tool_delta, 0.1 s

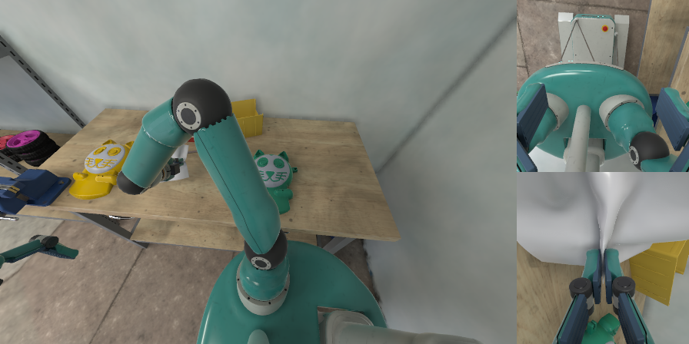R -302 495 432, 2 61 79, 2 -79 61, 2. L -300 294 10, 0 100 0, 9 0 100, 96. Camera 1498, 0 79 61, 100 0 0

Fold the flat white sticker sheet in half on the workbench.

R500502506482500500503 L500500500
